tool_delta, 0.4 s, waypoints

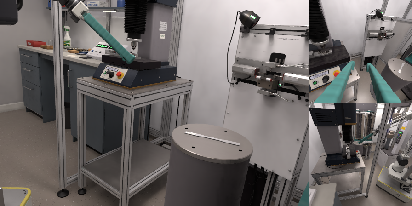R -126 118 1142, 71 65 27, 35 1 -94, 68. Camera 1151, 2 29 96, 100 -8 0

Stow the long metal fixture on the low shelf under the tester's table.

R479339454529522480500
